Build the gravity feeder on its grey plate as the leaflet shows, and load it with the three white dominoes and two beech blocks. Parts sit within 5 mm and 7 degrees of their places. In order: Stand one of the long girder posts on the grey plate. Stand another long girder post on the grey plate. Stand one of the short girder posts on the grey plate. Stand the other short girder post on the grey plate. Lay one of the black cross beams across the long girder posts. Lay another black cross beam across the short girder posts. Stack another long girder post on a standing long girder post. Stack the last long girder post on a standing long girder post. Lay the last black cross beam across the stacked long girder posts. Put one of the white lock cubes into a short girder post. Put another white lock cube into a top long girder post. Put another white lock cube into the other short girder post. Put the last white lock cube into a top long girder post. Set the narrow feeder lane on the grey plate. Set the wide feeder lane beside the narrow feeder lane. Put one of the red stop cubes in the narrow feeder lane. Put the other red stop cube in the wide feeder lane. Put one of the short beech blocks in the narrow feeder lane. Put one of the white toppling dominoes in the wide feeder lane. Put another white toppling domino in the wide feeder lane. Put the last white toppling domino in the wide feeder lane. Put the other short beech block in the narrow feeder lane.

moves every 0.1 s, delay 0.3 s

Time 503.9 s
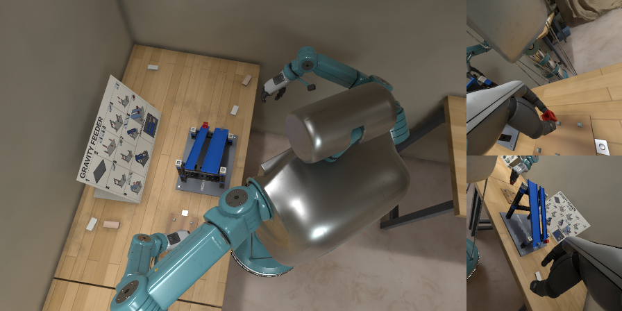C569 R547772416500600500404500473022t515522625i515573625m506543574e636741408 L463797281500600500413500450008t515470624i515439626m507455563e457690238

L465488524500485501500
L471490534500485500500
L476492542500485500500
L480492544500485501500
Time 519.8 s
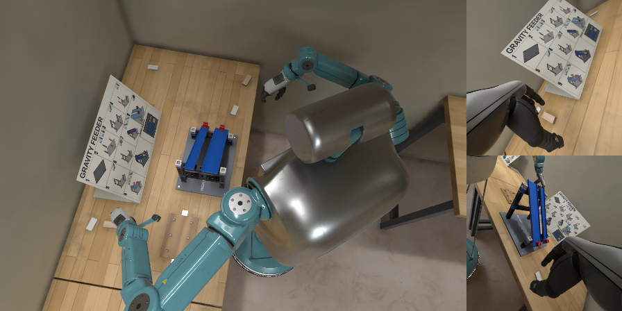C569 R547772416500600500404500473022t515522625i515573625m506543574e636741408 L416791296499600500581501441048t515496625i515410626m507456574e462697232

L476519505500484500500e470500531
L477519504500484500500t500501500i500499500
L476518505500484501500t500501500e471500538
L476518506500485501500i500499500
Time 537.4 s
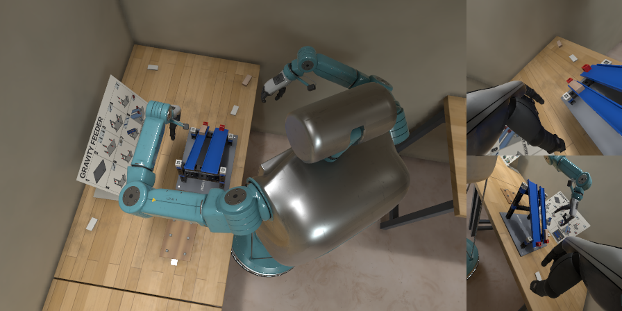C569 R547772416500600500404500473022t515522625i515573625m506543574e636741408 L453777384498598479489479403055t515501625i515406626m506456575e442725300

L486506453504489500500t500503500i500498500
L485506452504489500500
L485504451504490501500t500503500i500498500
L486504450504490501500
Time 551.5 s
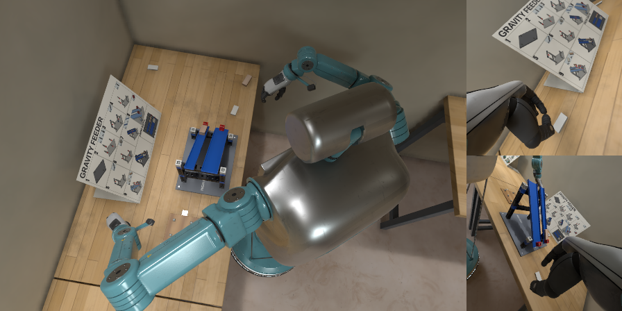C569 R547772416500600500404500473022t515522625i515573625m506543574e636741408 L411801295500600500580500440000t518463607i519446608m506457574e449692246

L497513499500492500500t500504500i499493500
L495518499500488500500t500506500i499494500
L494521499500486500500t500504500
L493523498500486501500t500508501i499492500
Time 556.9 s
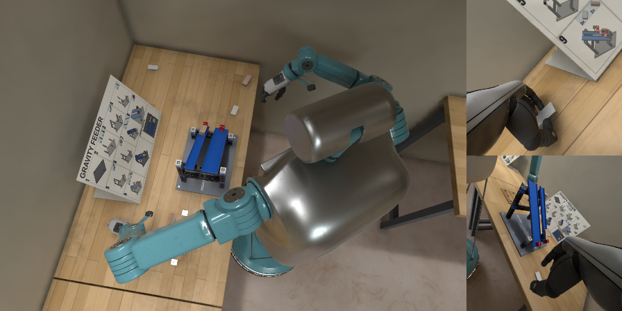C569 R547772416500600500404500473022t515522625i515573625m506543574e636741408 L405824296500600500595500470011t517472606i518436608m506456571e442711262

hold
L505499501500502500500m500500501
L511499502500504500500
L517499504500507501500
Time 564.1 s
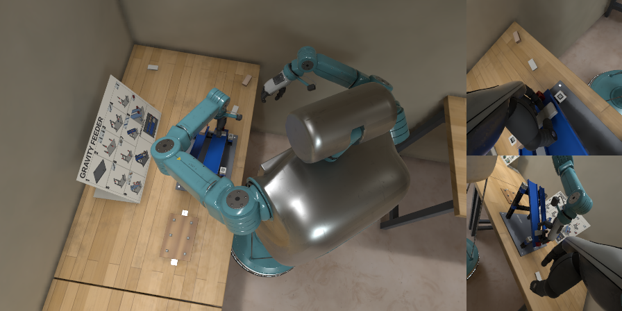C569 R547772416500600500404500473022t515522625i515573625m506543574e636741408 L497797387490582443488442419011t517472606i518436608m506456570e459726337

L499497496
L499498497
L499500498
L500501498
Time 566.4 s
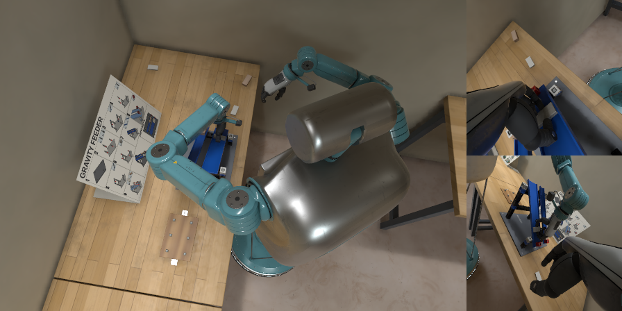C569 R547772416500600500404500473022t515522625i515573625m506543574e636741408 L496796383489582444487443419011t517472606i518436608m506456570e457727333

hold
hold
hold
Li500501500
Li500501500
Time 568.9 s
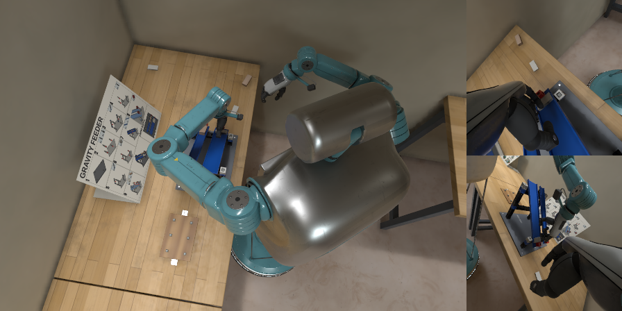C569 R547772416500600500404500473022t515522625i515573625m506543574e636741408 L497791387489582444487443419019t516477606i517430607m506456574e458725336

L500495503
L500498502
hold
hold
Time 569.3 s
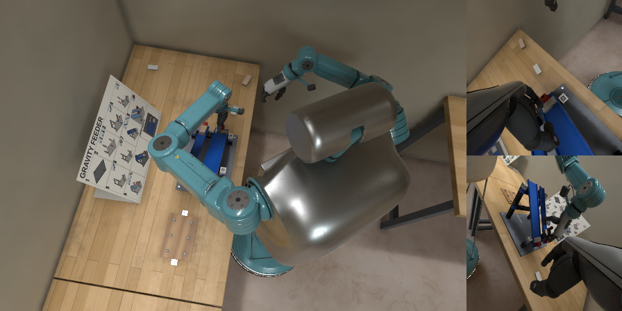C569 R547772416500600500404500473022t515522625i515573625m506543574e636741408 L498787389489582444487443419020t517478606i517429607m506456574e458722338

hold
R501500499 L495498503502499500500
R501500498500499500500 L490497507504498500500
R502500496500498500500 L485495511506497500500e493493495
R503500494500497500500 L482494513508496501500
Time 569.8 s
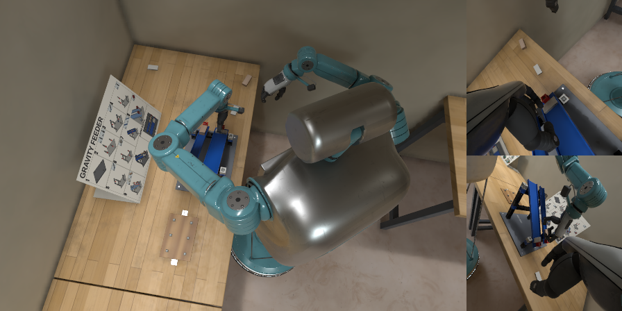C569 R547772416500600500404500473022t515522625i515573625m506543574e636741408 L498786390489582444487443419020t517478606i517429607m506456574e459722338

R505501492500496500500 L479494515509496501500
R506501490500495500500 L478494515509496500500
R508502488500494500500 L476494516509496500500
R509502487500494500500 L476493516509496500500
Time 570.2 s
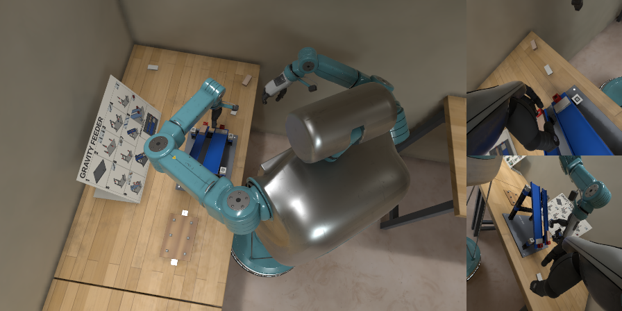C569 R548772415500600500405500470022t515522625i515573625m506543574e637741408 L491784395491587452492451413020t517478606i517429607m506456574e456720337

R510503486500493500500 L476493516509496500500
R510502485499493500500 L477494516509496500500
R510502485499493500500 L478497517508495500500
R510502485500492500500 L478499518508495500500
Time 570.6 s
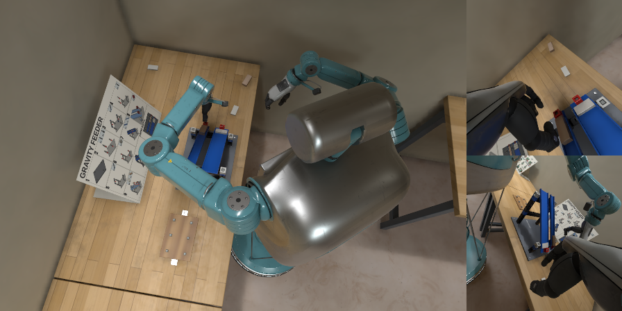C569 R551773409500600500408500462022t515522625i515573625m506543574e640740407 L482782403494593463496463407020t517478606i517429607m506456574e453719333

R510503485500492500500 L478500519508496501500
R510503487500493499500 L478499519509496501500
R509502487500493499500 L478500520509496500500
R508501487500493500500 L476501521508496500500e502500504
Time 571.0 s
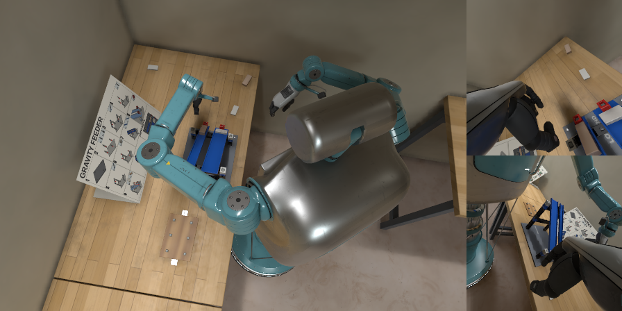C569 R555774403499600500412500452022t515522625i515573625m506543574e643740406 L473781411497596474503474404020t517478606i517429607m506456574e452719332

R507501489499494500500 L475501522508496501500
R506502491499495500500 L476501522509496501500
R505502492500496500500 L478502522509496500500
R504501493500497500500 L478501521508496500500
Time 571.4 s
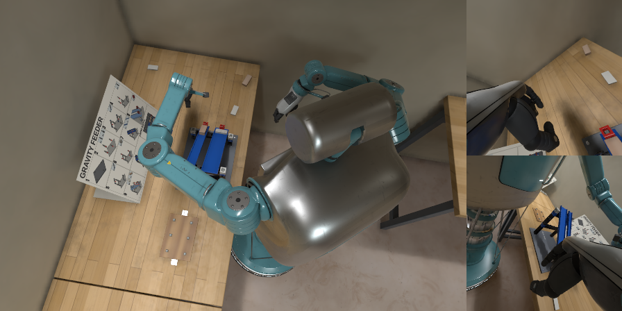C569 R559774397500600500418500443022t515522625i515573625m506543574e646740405 L463781420498599485508485401020t517478606i517429607m506456574e453720333

R503500495500498500500 L482501517507497501500
R502500497500498500500 L486501513505498501500
L493501507503499500500
L497500502
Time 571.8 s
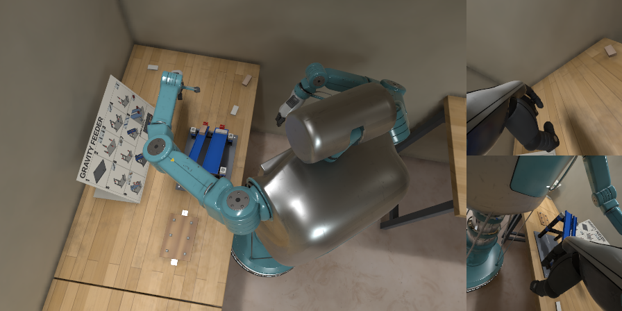C569 R560775394500600500421500439022t515522625i515573625m506543574e647740404 L455781430499600496514496401020t517478606i517429607m506456574e456721336

R500500500
hold
hold
hold
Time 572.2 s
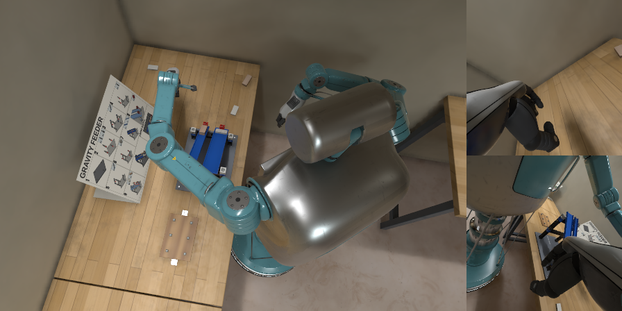C569 R561775393500600500422500438022t515522625i515573625m506543574e647740404 L452782433499600500515500401020t517478606i517429607m506456574e458721338

L499500498 B501500499
L498500496500499500500 B502499497
L497501494 B503499496
L498501493500499500500 B503499496
L497500491500499500500 B504499495
L495500488500499500500 B505498493
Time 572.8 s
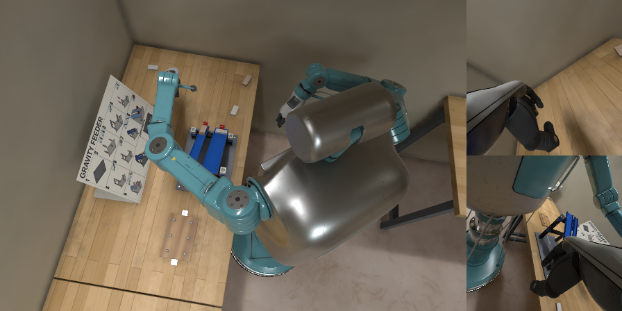C569 R561775394500600500421500438022t515522625i515573625m506543574e648740404 L452782433499600500515500401020t517478606i517429607m506456574e457722338

L495500487500498500500 B506498492
L494500485 B506498491
L493500483500498500500e489497484 B507498490
L492500481500498500500 B508497489
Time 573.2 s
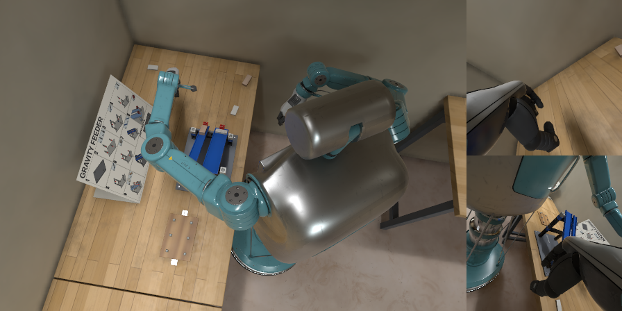C569 R562775396500600500420500440022t515522625i515573625m506543574e649740405 L452782433499600500515500401020t517478606i517429607m506456574e454722338

L492500481500497500500 B509497488
L492501479500497500500 B510497487
L491500477500497500500 B510497486
L490500475499497500500 B510496486
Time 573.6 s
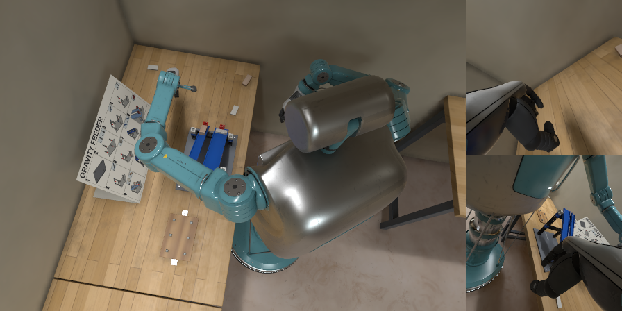C569 R564775399500600500419500442022t515522625i515573625m506543574e651739405 L452782433499600501515501401020t517478606i517429607m506456574e449721337

L490500473499497499500 B511496485
L490500472500497499500 B512496484
L488500471500496500500 B513496483
L488500470500496500500 B513495482
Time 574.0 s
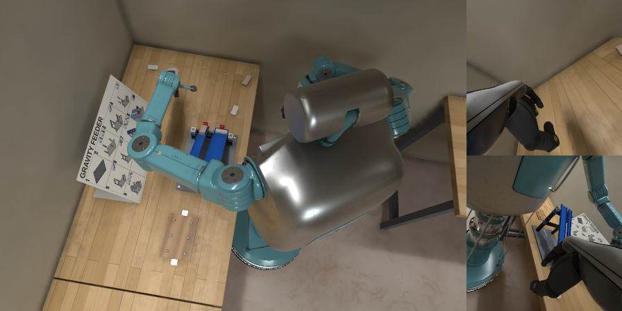C569 R567775404500600500416500445022t515522625i515573625m506543574e654740406 L451782433498600500516501401020t517478606i517429607m506456574e444721338

L488500469500496500500 B513495481
L488500468500496500500 B514495481
L487501467499496500500 B515495480
L487501466499496500500e491489470 B515495480
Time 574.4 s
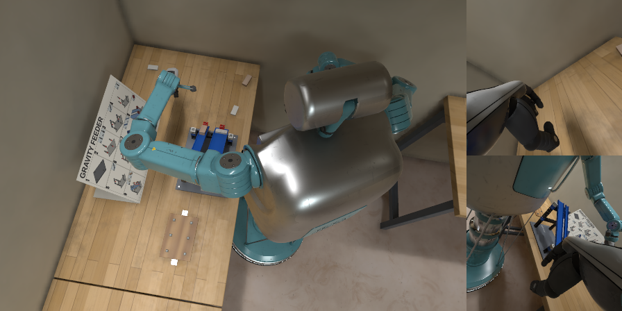C569 R570775409500600500414500450022t515522625i515573625m506543574e658739407 L451782432499600501516501401020t517478606i517429607m506456574e439720339

L487500465500495500500 B515495479
L486499464500495500500 B515495479
L486500463499495499500 B515495479
L486501463499496499500 B516495479
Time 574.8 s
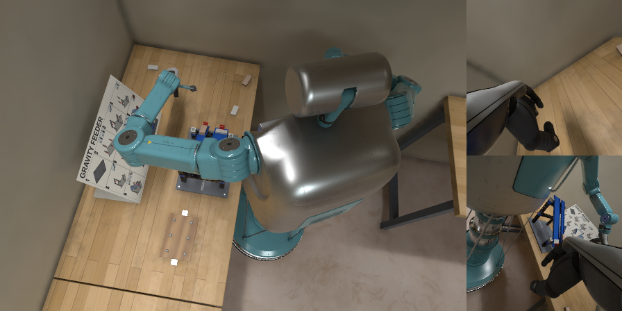C569 R575775416500600500411500455022t515522625i515573625m506543574e662740408 L451782433498600500516500401020t517478606i517429607m506456574e435717341

L486501463500496500500 B516494478
L486500463500495500500 B516494477
L486500462500495500500 B516494477
L486500462500495500500 B516495478
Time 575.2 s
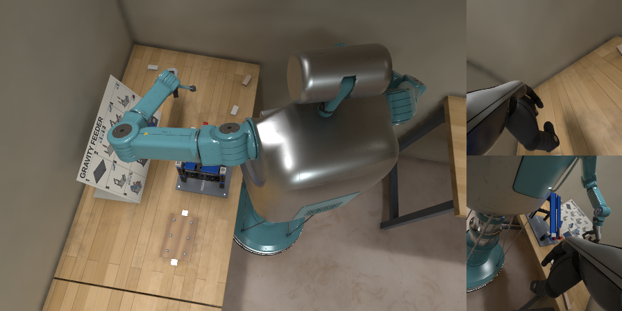C569 R581775422500600500408500461022t515522625i515573625m506543574e667740409 L451782432499600500516500401020t517478606i517429607m506456574e432712342

L486501462499495500500 B516495478
L486500462499495500500 B517494478
L486500462500495500500 B517494478
L486500463500495500500 B516494478
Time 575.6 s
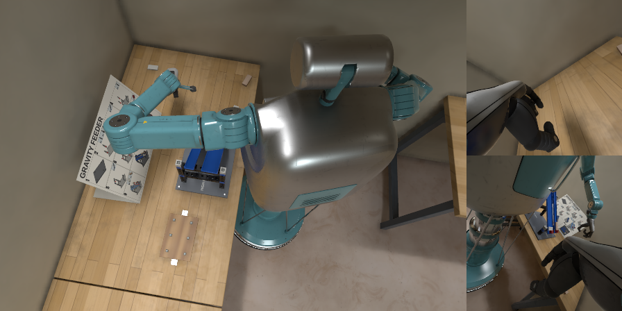C569 R587775428500600500405500468022t515522625i515573625m506543574e672740409 L451782432499600501516501401020t517478606i517429607m506456574e431705346

L486500463500496500500 B515495478
L486500463499496500500 B515495478
L487500464499496499500 B516495479
L487500465500495499500 B516495479
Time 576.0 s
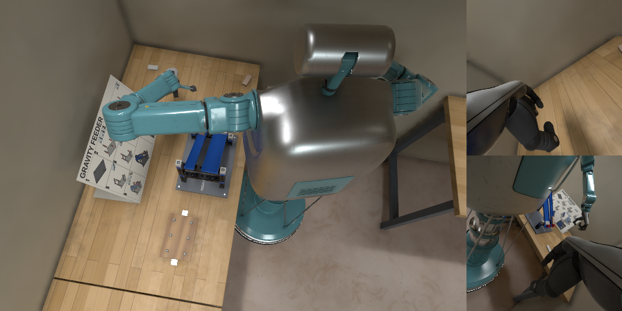C569 R594775435500600500403500474022t515522625i515573625m506543574e678740410 L451782433498600501517501401020t517478606i517429607m506456574e432695351

L487500466500495500500 B515495480
L487500466500496500500 B514495480
L488500467500496500500 B514495481
L488501468500496500500 B514495481
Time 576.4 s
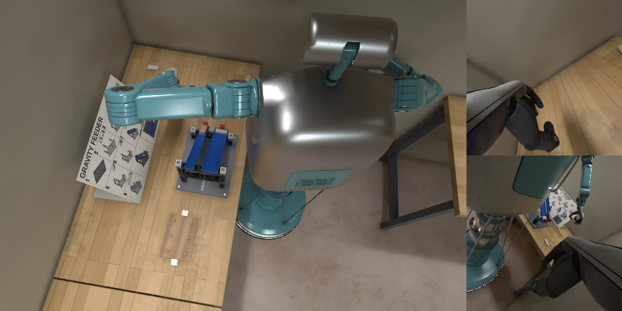C569 R600775440500600500402500480022t515522625i515573625m506543574e682740410 L451782433499600500516501401020t517478606i517429607m506456574e435686357

L488501470499496500500 B513495482
L489500470499496500500 B512496483
L490500471500496500500 B512496484
L490500473500497500500 B512496484
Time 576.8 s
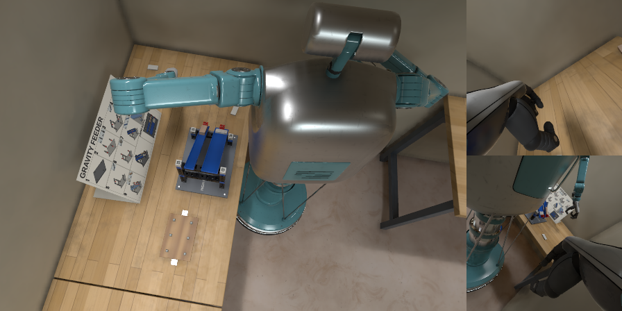C569 R607775444500600500401500486022t515522625i515573625m506543574e687740409 L450782433499600501517501401020t517478606i517429607m506456574e440681361

L490500475500497500500 B511496485
L491500476500497500500 B510497486
L492500477500497500500 B509497487
L492500479499497500500 B509497488
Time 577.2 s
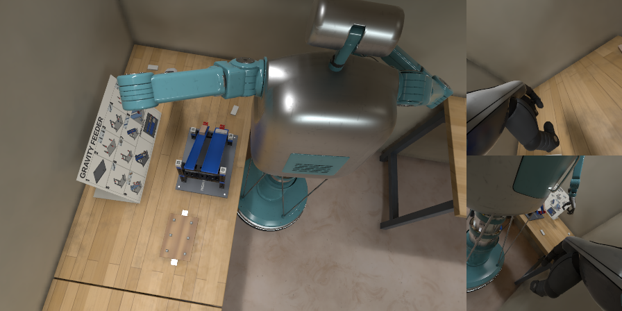C569 R613775447500600500400500491022t515522625i515573625m506543574e691740409 L450782432499600500517501401020t517478606i517429607m506456574e445678363

L493500481 B508497489
L493500483500498500500 B508497490
L494501485 B507498491
L495500486500498500500 B506498492
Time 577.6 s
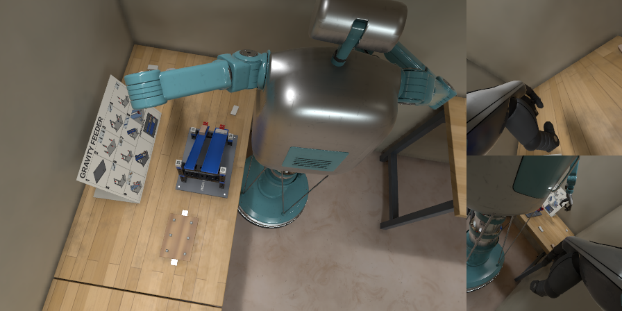C569 R617775450500600500400500495022t515522625i515573625m506543574e694740408 L450782432499600500517500401020t517478606i517429607m506456574e451677364

L495500488 B505498493
L496500490500498500500 B504499494
L497500492 B503499495
L497500494 B503499496
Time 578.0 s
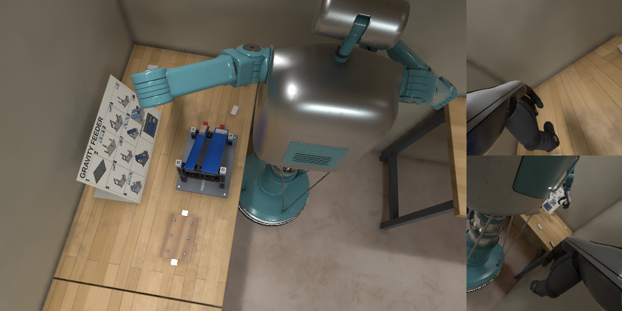C569 R621775452500600500400500498022t515522625i515573625m506543574e696740407 L450782432499600500517501401020t517478606i517429607m506456574e455677364

L498500496 B502499497
L499500498
hold
hold
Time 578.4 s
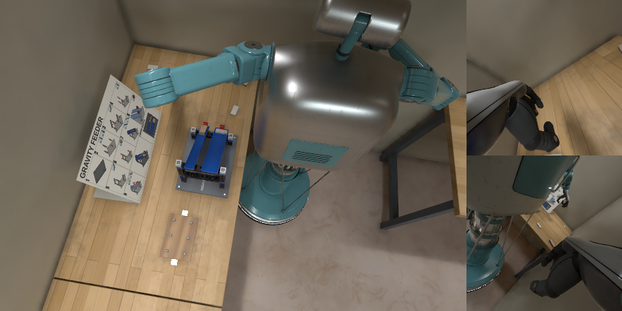C569 R623775452500600500400500500022t515522625i515573625m506543574e697740407 L450782432499600500517501401020t517478606i517429607m506456574e457677365

hold
hold
R500502500 L500502500
R500508500e501507501 L500508500e502509499
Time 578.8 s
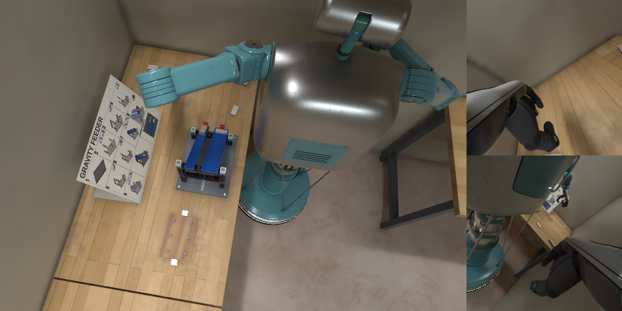C569 R623775452500600500400500500022t515522625i515573625m506543574e697740407 L450782432499600500517501401020t517478606i517429607m506456574e457677365

R500517500e503515503 L500517500e504518498
R500524500e503521503 L500523501e505525498
R500527501e503522502 L500526501e504528499
R500526500e503521502 L500526500e504528499
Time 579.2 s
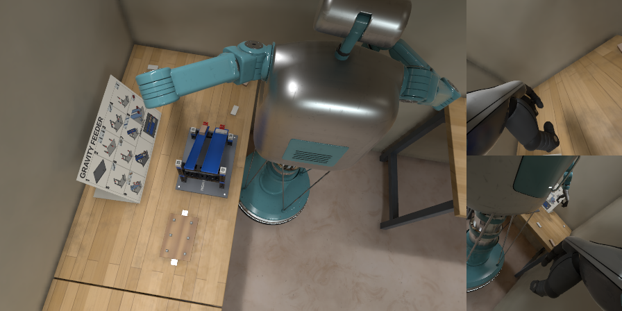C569 R623776452500600500400500500022t515522625i515573625m506543574e697740407 L450783432499600500517500401020t517478606i517429607m506456574e457679365

R500523500e503520503 L500523499e505524499
R500516500e504518504 L500516499e506517500
hold
hold
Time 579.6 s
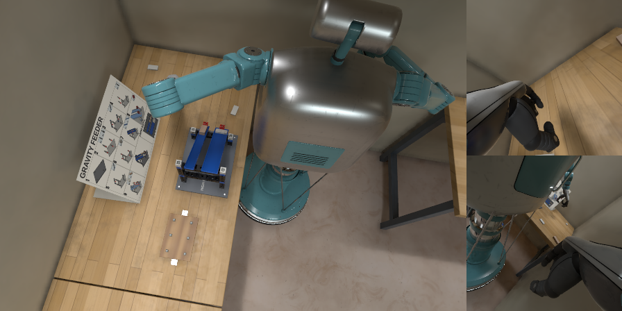C569 R623787453500600500400500500022t515522625i515573625m506543574e699750408 L450794432499600500517500401020t517478606i517429607m506456574e459690364

hold
hold
L500501501
hold
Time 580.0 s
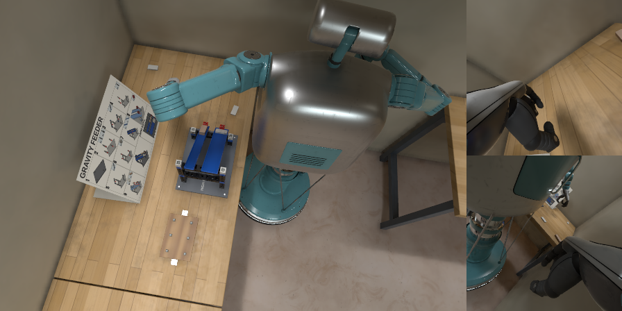C569 R623791453500600500400500500022t515522625i515573625m506543574e700754409 L450798432499600500517501401020t517478606i517429607m506456574e461694364

L497501503
L493503508500502500500
R500500500 L488505516500503500500
L483507522500504500500
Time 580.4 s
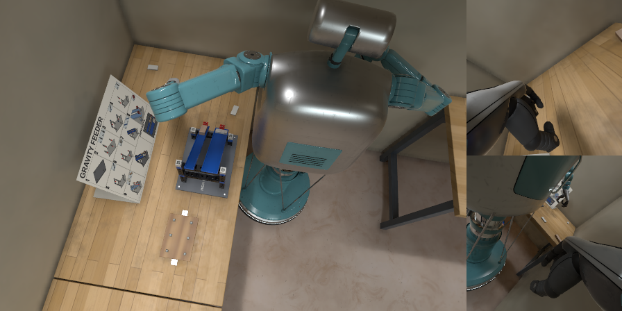C569 R623791453500600500400500500022t515522625i515573625m506543574e700754409 L450798432499600500517500401020t517478606i517429607m506456574e461694364

L480507526500505500500
L480508527500506500500
L481508528500506499500
L481509527500506500500
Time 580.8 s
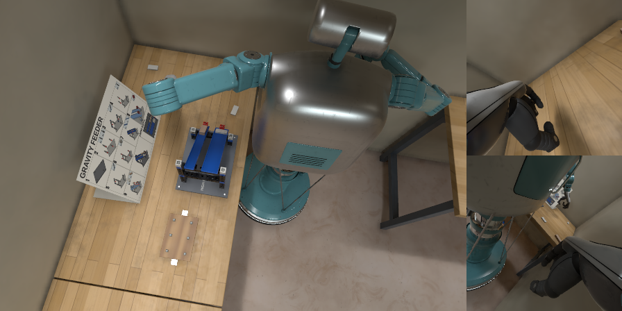C569 R623791453500600500400500500022t515522625i515573625m506543574e700754409 L446800438499600500513501401020t517478606i517429607m506456574e456696371

L480509528500505500500
L480509529500505500500
L481509528500504500500
L484508525500503500500
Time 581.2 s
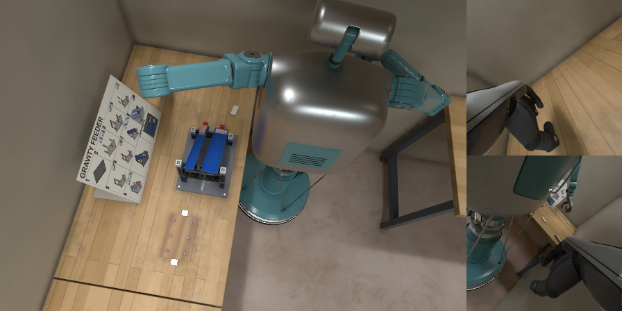C569 R623791453500600500400500500022t515522625i515573625m506543574e700754409 L438803450500600500504500400020t517478606i517429607m506456574e449698385

L485508523500502501500
L485508523500502501500
L484509524500502500500
L484510523500502500500
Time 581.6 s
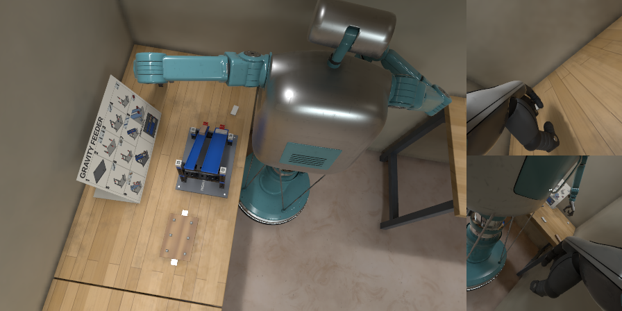C569 R623791453500600500400500500022t515522625i515573625m506543574e700754409 L431807462500600500498500400020t517478606i517429607m506456574e446702399

L484510524
L485508525500501501500
L485508525500502501500
L486508525
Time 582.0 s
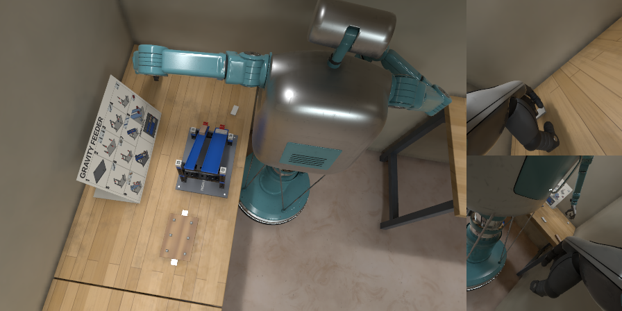C569 R623791453500600500400500500022t515522625i515573625m506543574e700754409 L425811472500600500495500400020t517478606i517429607m506456574e445708410

L488507522501501500500
L491505516500501500500
L495503509
L498501504
